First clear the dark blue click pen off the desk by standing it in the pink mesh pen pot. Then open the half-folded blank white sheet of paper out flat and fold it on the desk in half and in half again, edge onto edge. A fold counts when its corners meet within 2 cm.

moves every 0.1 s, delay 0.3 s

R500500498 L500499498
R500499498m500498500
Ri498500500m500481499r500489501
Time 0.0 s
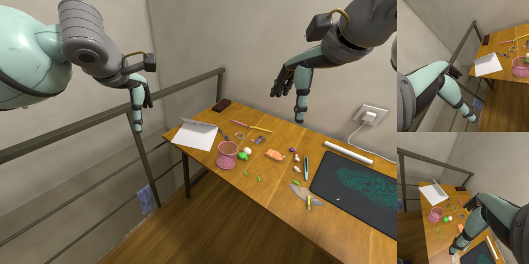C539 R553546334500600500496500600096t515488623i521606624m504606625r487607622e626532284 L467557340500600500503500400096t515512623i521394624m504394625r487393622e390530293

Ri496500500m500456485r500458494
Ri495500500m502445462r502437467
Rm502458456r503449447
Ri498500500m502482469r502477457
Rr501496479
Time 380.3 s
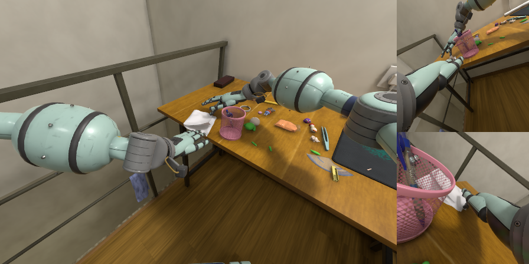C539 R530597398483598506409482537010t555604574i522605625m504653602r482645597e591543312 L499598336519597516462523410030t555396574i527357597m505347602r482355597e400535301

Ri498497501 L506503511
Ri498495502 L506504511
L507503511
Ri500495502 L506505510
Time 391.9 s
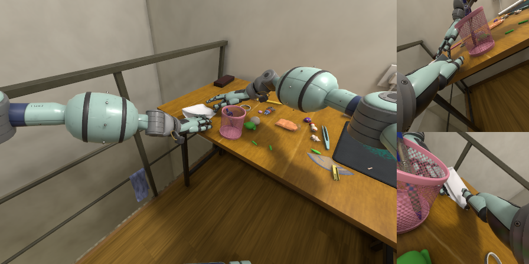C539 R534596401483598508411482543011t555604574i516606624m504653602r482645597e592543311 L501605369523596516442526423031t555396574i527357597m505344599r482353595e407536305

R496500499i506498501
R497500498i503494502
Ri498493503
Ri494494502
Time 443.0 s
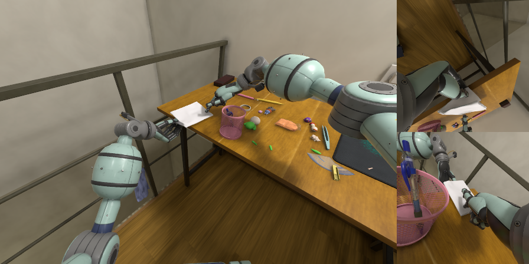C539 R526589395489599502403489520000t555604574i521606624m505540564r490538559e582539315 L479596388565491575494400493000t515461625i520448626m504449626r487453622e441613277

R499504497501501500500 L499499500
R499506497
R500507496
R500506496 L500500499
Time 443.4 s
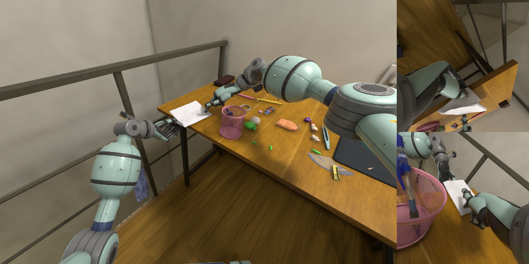C539 R525591396488599502403488520000t555604574i521606624m505540564r490538559e582540315 L478596389565491575494400493000t515461625i520448626m504449626r487453622e441613278

R501506496
R501505496
R500504496
R500503496500500500500
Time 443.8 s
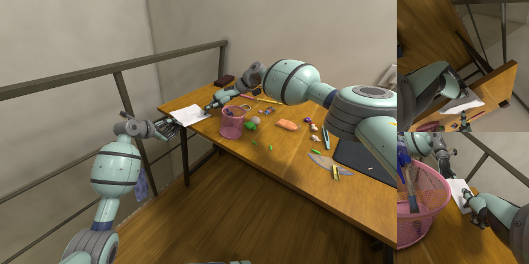C539 R524594396488599503403488521000t555604574i521606624m505540564r490538559e582542315 L478596389565491575494400493000t515461625i520448626m504449626r487453622e441613278

R500503497
R500504497
R500504496
hold
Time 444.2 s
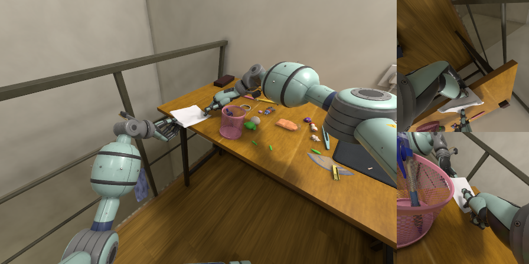C539 R525595396488599503403487521000t555604574i521606624m505540564r490538559e582543315 L478596389565491575494400493000t515461625i520448626m504449626r487453622e441613278

hold
hold
hold
hold
hold
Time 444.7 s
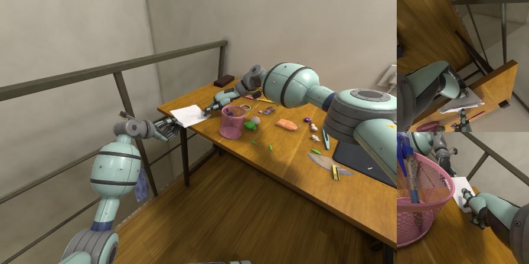C539 R525595396487599503403487521000t555604574i521607624m505540564r490538559e582543315 L478596389565491575494400493000t515461625i520448626m504449626r487453622e441613278

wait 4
R501503496
R502503495
R502503495500499498500
R502503495
R502502495
R503502494499499498500
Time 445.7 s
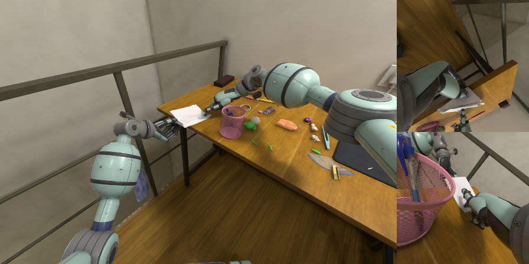C539 R525595396487599503403487520000t555604574i520609623m505540564r490538559e583543315 L478596389565491575494400493000t515461625i520448626m504449626r487453622e441613278

R504502494
hold
R504502495500499498500
R504502495500498498500
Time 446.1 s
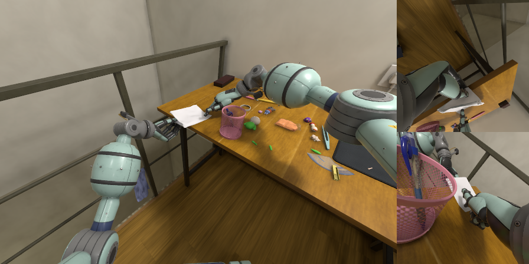C539 R526595395488599502403487520000t555604574i520610622m505540564r490538559e583543315 L478596389565491575494400493000t515461625i520448626m504449626r487453622e441613278

R504501494
R503501495500499499500
R504501495
R503501495500499499500
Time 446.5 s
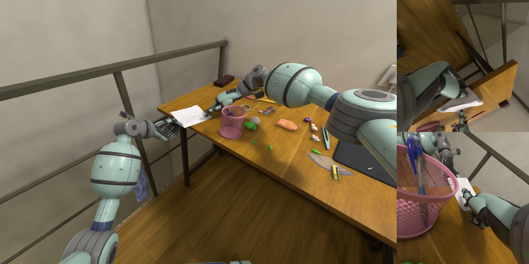C539 R527595395488599502402488518000t555604574i521611622m505540564r490538559e584543314 L478596389565491575494400493000t515461625i520448626m504449625r487453622e441613278

R503501495
R503501495
hold
hold
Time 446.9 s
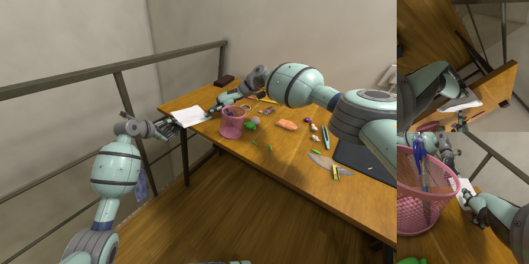C539 R528595394488599502402488517000t555604574i521611622m505540564r490538559e585543314 L478596389565491575494400493000t515461625i520448626m504449625r487453622e441613278

hold
hold
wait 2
R501500497
R501498497500500498500
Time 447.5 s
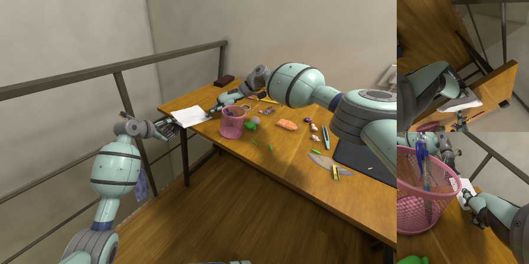C539 R528595394488599502402488517000t555604574i521611622m505540564r490538559e585543314 L478596389565491575494400493000t515461625i520448626m504449625r487453622e441613278

R500494497
R499491497500501498500
R497489497
R497488497500501499500
R496489497500502499500
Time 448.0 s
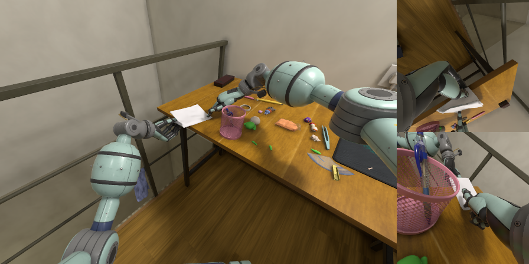C539 R528594394490599502402490517000t555604574i521607624m505540564r490538559e585541314 L478596389565491575495400493000t515461625i520448626m504449625r487453622e441613278

R494489498500503499500
R490491499500504498500
R486492500500505498500
R490495499500504499500
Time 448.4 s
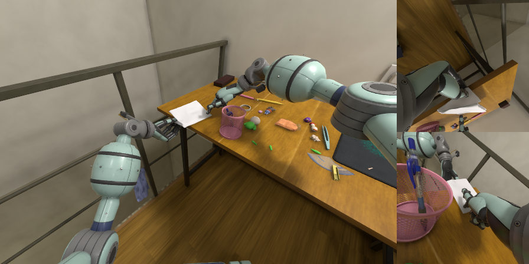C539 R526589394491600502402491520000t555604574i521606624m505540564r490538559e584538314 L478596389565491575494400493000t515461625i520448626m504449625r487453622e441613278

hold
R501499497500501500500
hold
hold
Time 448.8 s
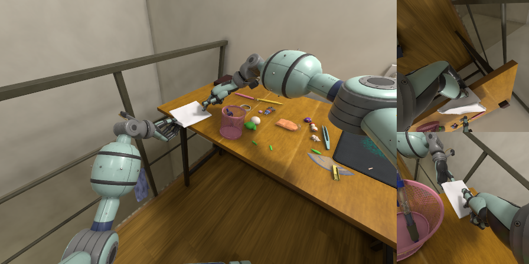C539 R523588395493600502403493525000t555604574i521606624m505540564r490538559e582536315 L478596389565491575494400493000t515461625i520448626m504449626r487453622e441613278

hold
R500499496
R499499496
R494497498500503499500
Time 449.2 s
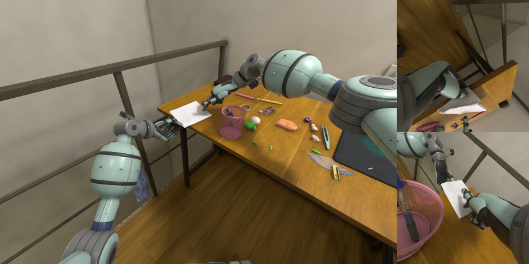C539 R523587395493600502404493525000t555604574i521606624m505540564r490538559e582536315 L478596389565491575494400493000t515461625i520448626m504449626r487453622e441613278

R488495500500505498500
R485494500499506497500
R486497499500505498500
R492501499500504499500
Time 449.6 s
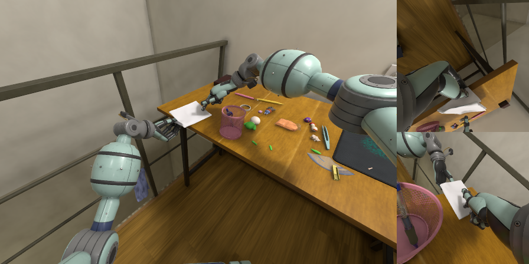C539 R520587396495600502404494529000t555604574i521606624m505540564r490538559e581535315 L478596389565491575494400493000t515461625i520448626m504449626r487453622e441613278

R496506498
R498509497
R499509496
R501509496
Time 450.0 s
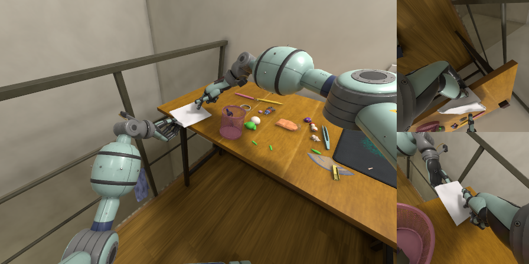C539 R516587397497600501406496534000t555604574i521606624m505540564r490538559e577534315 L478596389565491575494400493000t515461625i520448626m504449626r487453622e441613278

R501508497
R500507497
R500504497
R500503497
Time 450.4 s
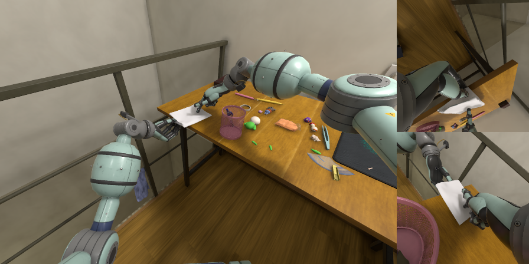C539 R516592396497600501406496534000t555604574i521606624m505540564r490538559e578537316 L478596389565491575494400493000t515461625i520448626m504449626r487453622e441613278

R501503497
hold
R501501497
hold
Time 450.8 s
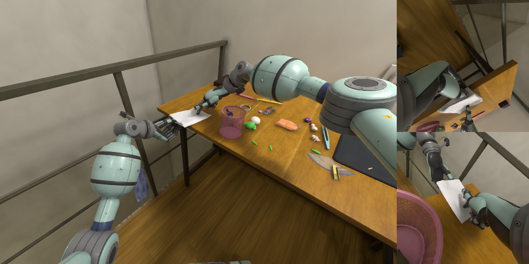C539 R516593396496600501406496534000t555604574i521606624m505540564r490538559e578538316 L478596389565491575494400493000t515461625i520448626m504449626r487453622e441613278

R500501497
hold
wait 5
R501501497
R502502496
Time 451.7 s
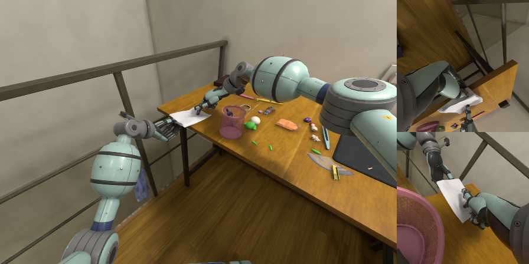C539 R516594397496600501406496534000t555604574i521606624m505540564r490538559e578538316 L478596389565491575494400493000t515461625i520448626m504449626r487453622e441613278

R503502496
R504503496
R504503497
R504503497
R505503496500499499500
R505503496
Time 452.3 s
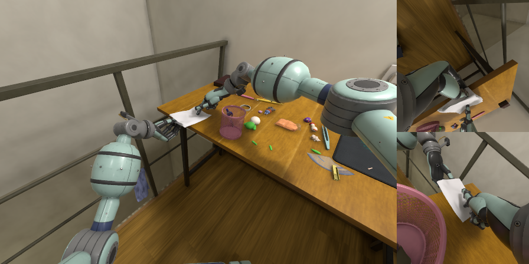C539 R517594396496600502406495534000t555604574i521609623m505540564r490538559e579538316 L478596389565491575494400493000t515461625i520448626m504449626r487453622e441613278

R505503496
R505503496
R506503496
R506503497499499498500
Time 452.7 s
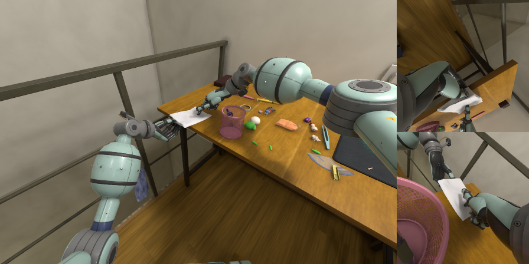C539 R518594396495600502406495533000t555604574i521611622m505540564r490538559e580539315 L478596389565491575494400493000t515461625i520448626m504449626r487453622e441613278

R506503497
R505503496
R506503496
R506503497500500498500
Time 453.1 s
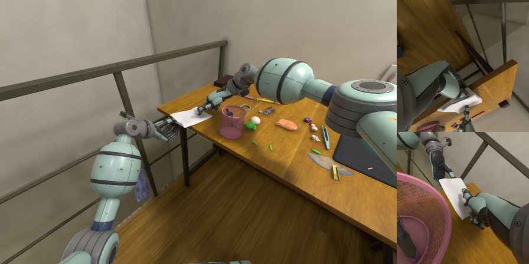C539 R519594396496600501405495532000t555604574i522613621m505540564r490538559e580539315 L478596390565491575494400493000t515461625i520448626m504449626r487453622e441613278

R506503497500499498500
hold
R504503497
hold
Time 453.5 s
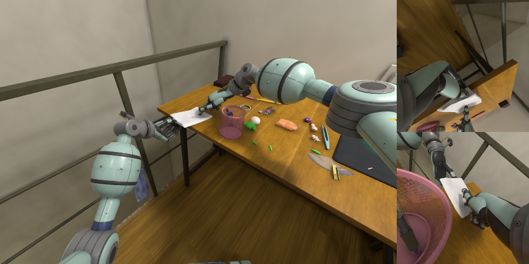C539 R521595396496600502405495531000t555604574i522614621m505540564r490538559e581539315 L478596390565491575494400493000t515461625i520448626m504449626r487453622e441613278

R503503497
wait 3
R503503497
hold
R504503497
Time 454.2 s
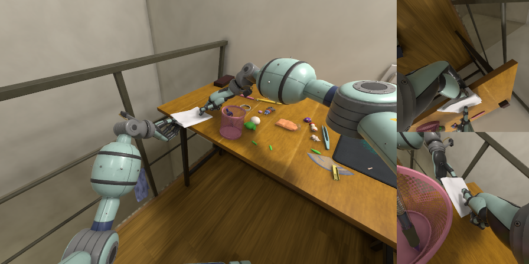C539 R521595396496600502405495531000t555604574i522614621m505540564r490538559e582539315 L478596390565491575494400493000t515461625i520448626m504449626r487453622e441613278

R505503497
R506503497
R506503497500499499500
R506503497
R506503497
R506503498499500498500
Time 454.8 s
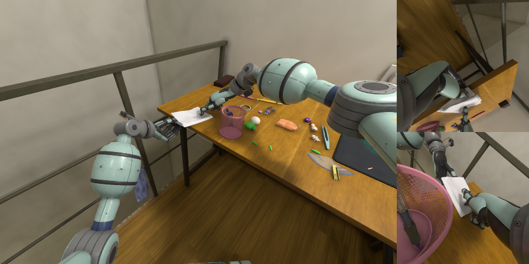C539 R522595395496600502405495530000t555604574i522614621m505540564r490538559e582539315 L478596390565491575494400493000t515461625i520448626m504449626r487453622e441613278

R505503498
R505503497
R506503497500500498500
R506503497
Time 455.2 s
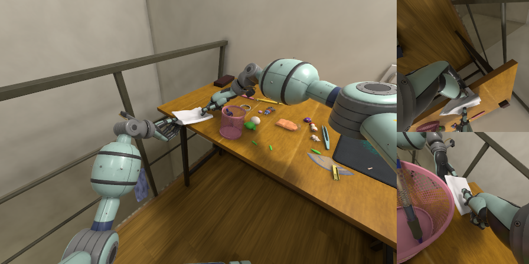C539 R523595396495600502404495529000t555604574i522615621m505540564r490538559e582539315 L478596390565491575495400493000t515461625i520448626m504449626r487453622e441613278

R505503497i499492504
R505503497
Ri499491504
Ri499491504
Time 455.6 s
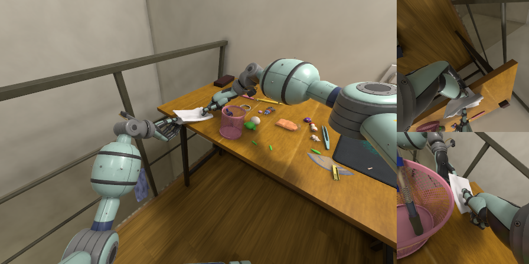C539 R524595395495600502404495529000t555604574i522615620m505540564r490538559e583539314 L478596390565491575494400493000t515461625i520448626m504449626r487453622e441613278

hold
R503504498499500498500
hold
hold
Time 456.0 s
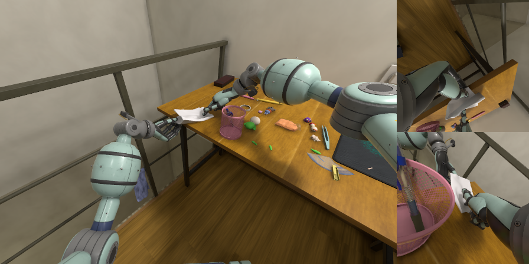C539 R525595395495600502404495529000t555604574i522614621m505540564r490538559e584539314 L478596390565491575494400493000t515461625i520448626m504449626r487453622e441613278

R503504497500500498500
hold
hold
R502503497 Lt502478492m500505497
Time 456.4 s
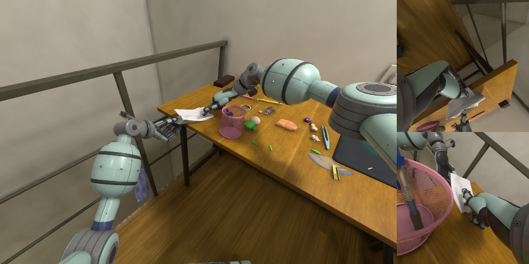C539 R525595396495600502404495528000t555604574i522614621m505540564r490538559e583540315 L478596390565491575494400493000t515461625i520448626m504449626r487453622e441613278

R501503497 Lt501485494i500507497m500501498r500495500
R500502497 Lt500499498i501493501m500492500r500491500
R500502497 Lt500509499i500489500m500489500r499484500
R499502498 Lt500511499i500486500m500487500r500488500
R499501498 Lt500512500i500491499m500492500r501492500
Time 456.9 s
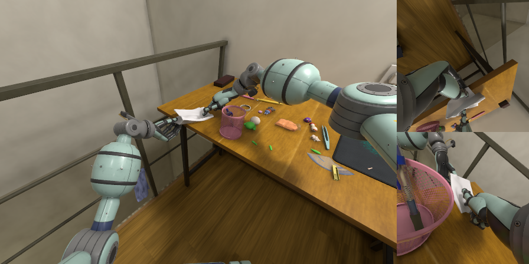C539 R525595396495600502404495528000t555604574i522613621m505540564r490538559e583539315 L478596390565491575494400493000t515461625i521447626m504447625r487449622e441613278

R499501497 Lt500505500i500496499r501496500
R499501497
Lt500499500i500501500r500498500
R500501497
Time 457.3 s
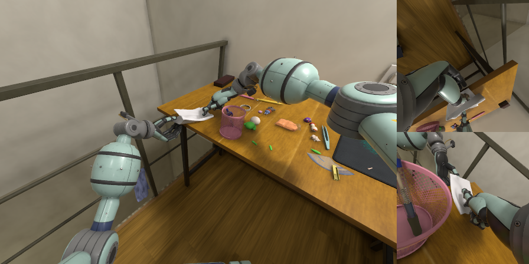C539 R524594396495600502404495528000t555604574i522610623m505540564r490538559e582539315 L478596389565491575495400493022t515472624i521435625m504435625r488437622e441613278

R500502497 L499499498
L497499496
L494499494
L492499492
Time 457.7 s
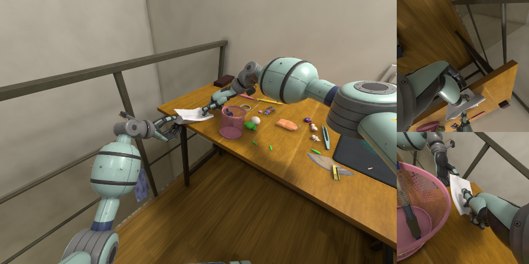C539 R523594396496600502404495528000t555604574i522608623m505540564r490538559e582539315 L478596389565491575494400493021t515471624i521436625m504435625r488435622e441613278

R501502497 L490499491
L490500491
L490500491
L491499491
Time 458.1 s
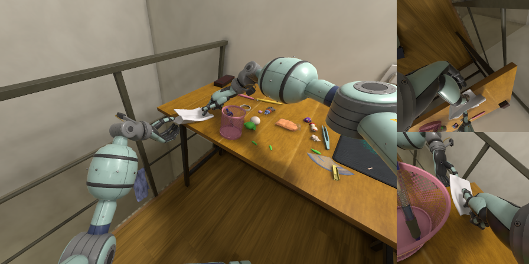C539 R523594396496600502404495528000t555604574i522608623m505540564r490538559e582539315 L475596387565491575494400493021t515471624i521436625m504435625r488435622e439614276

L493499493
L495500495
hold
hold
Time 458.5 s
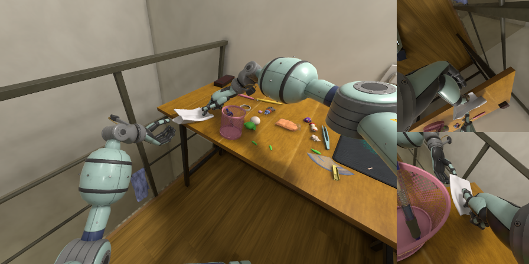C539 R523594396496600502404495528000t555604574i522608623m505540564r490538559e582539315 L471596383565491575495400493021t515471624i521436625m504435625r488435622e437616273

hold
L499497499501500502500
L498494498503500505500
L497490498506499510500
L496487497507499514500
